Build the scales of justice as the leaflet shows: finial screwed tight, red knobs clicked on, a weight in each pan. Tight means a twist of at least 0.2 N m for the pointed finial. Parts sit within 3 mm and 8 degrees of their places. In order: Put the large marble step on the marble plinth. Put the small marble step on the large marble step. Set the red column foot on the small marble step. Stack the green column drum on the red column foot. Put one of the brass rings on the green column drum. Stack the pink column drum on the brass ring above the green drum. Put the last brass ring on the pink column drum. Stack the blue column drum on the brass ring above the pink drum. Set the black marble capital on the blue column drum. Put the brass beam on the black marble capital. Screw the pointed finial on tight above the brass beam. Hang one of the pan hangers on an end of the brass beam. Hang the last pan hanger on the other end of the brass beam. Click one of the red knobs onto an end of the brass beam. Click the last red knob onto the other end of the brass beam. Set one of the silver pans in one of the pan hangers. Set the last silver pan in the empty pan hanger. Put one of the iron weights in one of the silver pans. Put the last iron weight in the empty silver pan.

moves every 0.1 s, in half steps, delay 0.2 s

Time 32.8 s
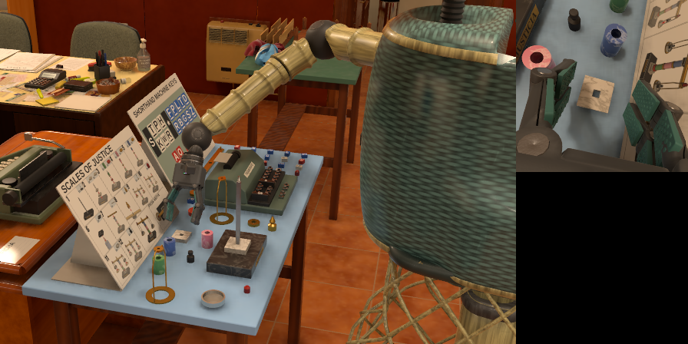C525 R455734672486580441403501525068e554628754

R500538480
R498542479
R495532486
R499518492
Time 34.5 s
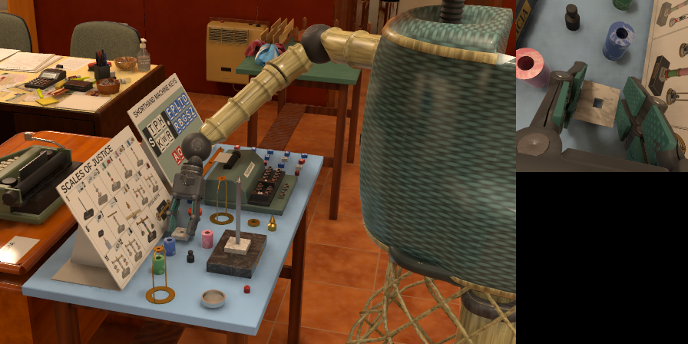C525 R455739667486580441403501525045e551629752

R530396480e527434518
R533398480e528436516
R534400478e532440514
R531398478e530438510
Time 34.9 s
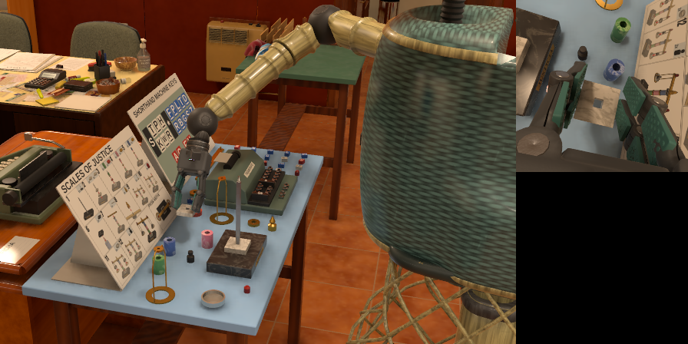C525 R460718664485580442403501525046e556615756

R534402478e533446510
R534394478e533446510
R539400474e534444508
R548414469e534448505
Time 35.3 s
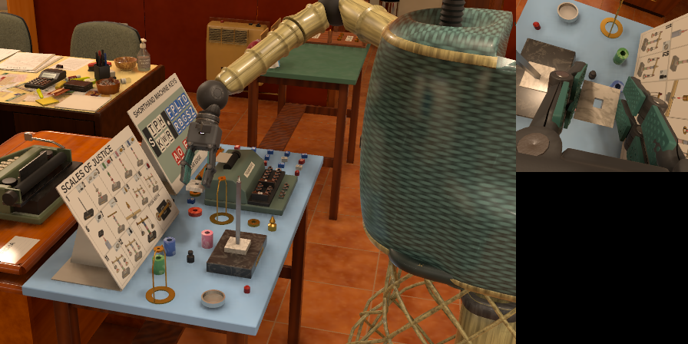C525 R467697660485580442403501525046e563602759

R560434460e532458504
R569458455e530472507
R579490452e522480504
R575508454e513488502
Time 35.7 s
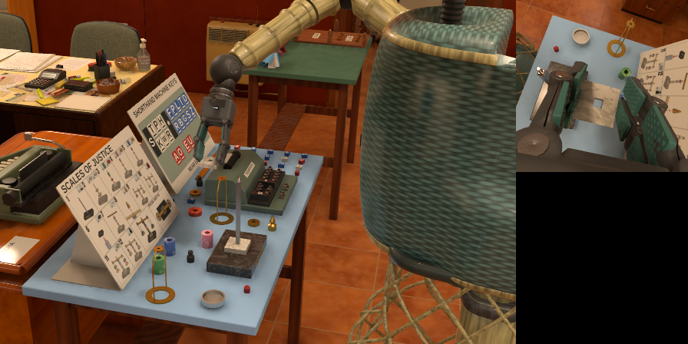C525 R477678653485580442403501525046e571590760

R558512463e506490499
R535508476e501494498
R516504489e500498500
hold
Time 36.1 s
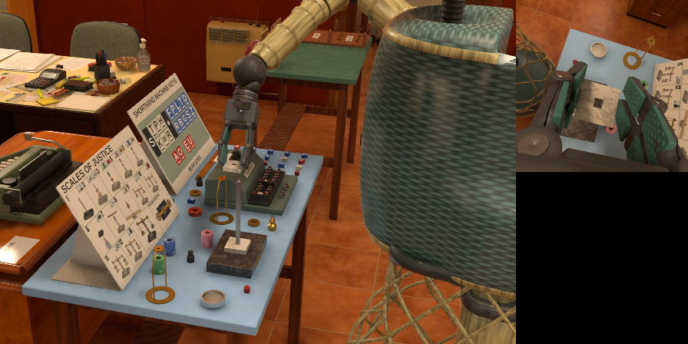C525 R492678644485580442403501525046e574587761

R500500500
hold
R500502500
R500506500
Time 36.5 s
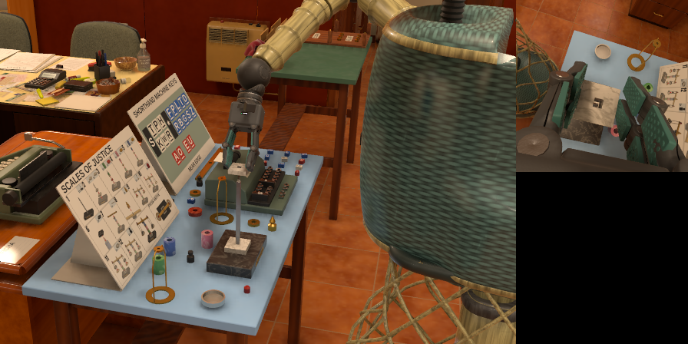C525 R494679643486580441403501525046e574587760

R498510499
R498512499
R500512500
R500510500
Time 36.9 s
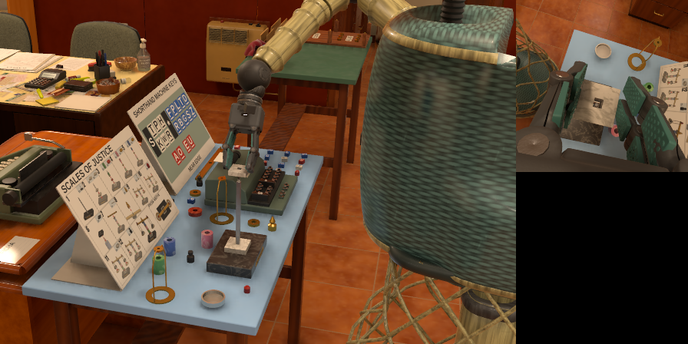C525 R494680643486580441403501525046e574587760

R500510500503498500500
R500512500
R501510498500500500500
R501506498
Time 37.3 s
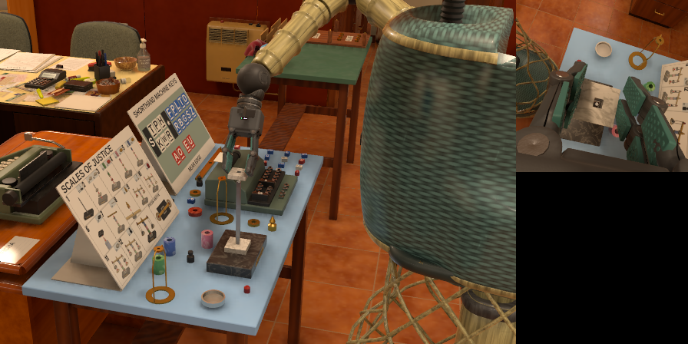C525 R494682643486580442403501524046e572588760

hold
hold
hold
R498512499
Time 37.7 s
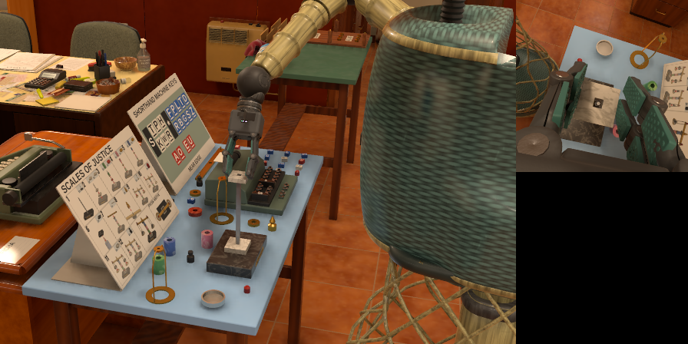C525 R494684643486580442403501524046e572588760

R498526499e493518502
R500540500
R500552500
R501564498
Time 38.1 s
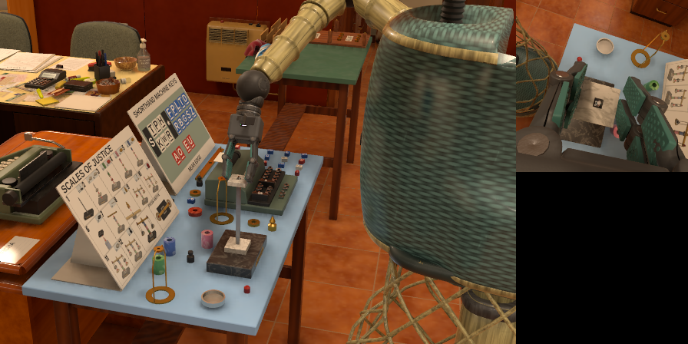C525 R494689643486580442403501524046e570591760

R501574498e475532496
R500576500e473540492
R500578500e472542491
R500576500e473538492
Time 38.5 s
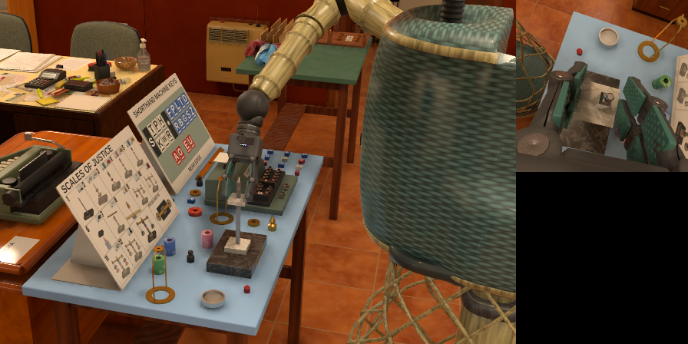C525 R494702643486580442403501524046e566596759

R500576500e473540490
R501576498e474540491
R501574498
R500558500
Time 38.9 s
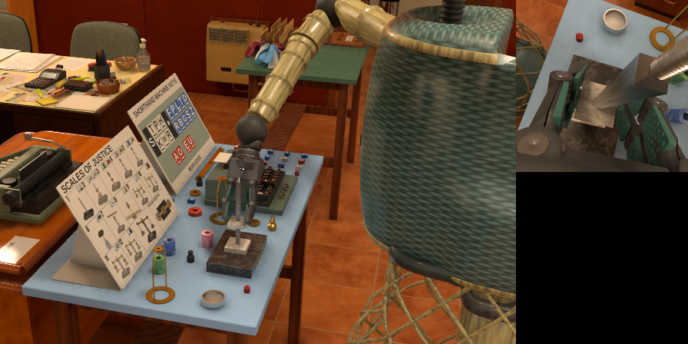C525 R494719643487580442403501524046e560605758

R500546500
R500524500
hold
hold
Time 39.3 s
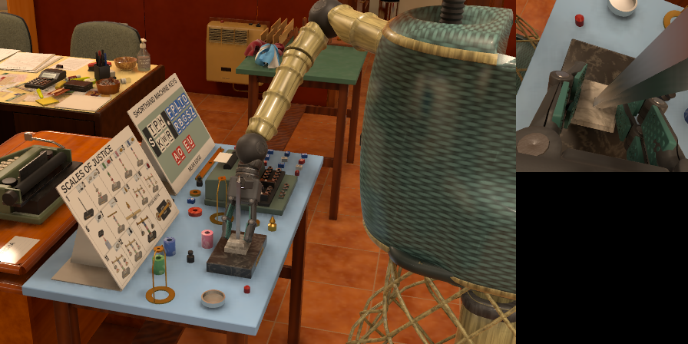C525 R494731643486580442403501524046e556612756

hold
R501498498500500500515
R501498498500500500510
hold
hold
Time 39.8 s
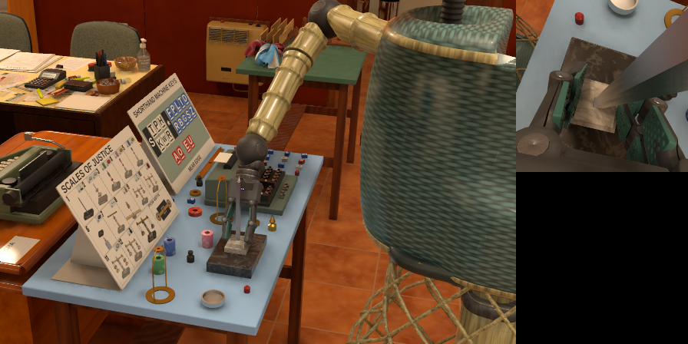C525 R494731643486580442403501524050e555613756

R500498503
R505488524
R509474547e561500529
R503460562500492500500
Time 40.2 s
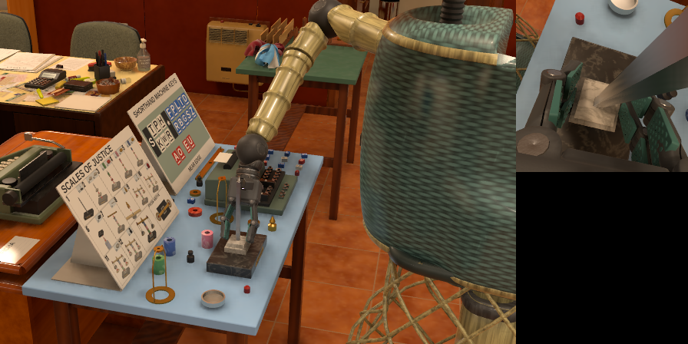C525 R494731644486580442403501524056e556612756

R490452563500480500500
R465450549500472500500
R449452534500466500500
R440458530500464500500
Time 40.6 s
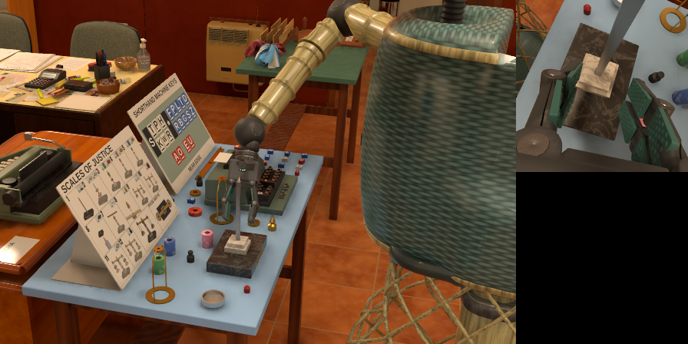C525 R493721658493580440401501513056e571612762

R438464536500464500500e464510485
R439474544500464500500e459512484
R440482550500464500500e454508481
R442490554500464500500e450510477
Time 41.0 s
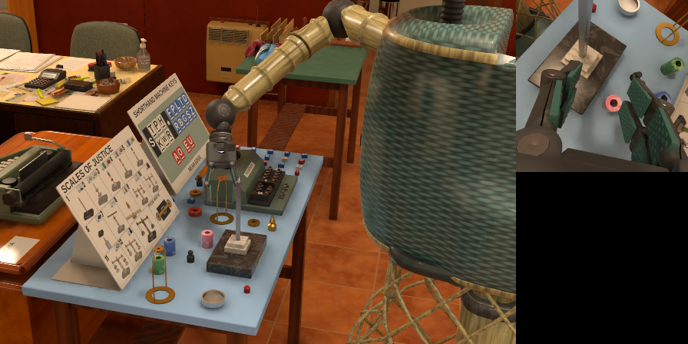C525 R481713665507580440401501489056e566613761

R447498557501464498500
R451506561501464498500
R455514563500464500500
R462528567502464501500
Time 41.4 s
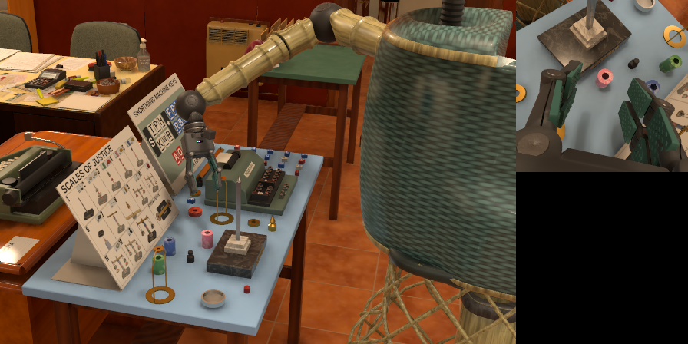C525 R470711677524579444407501463056e556616756

R468538566502464501500e453526469
R479548562503464500500e456534469
R487558558503464500500
R492566554503466500500
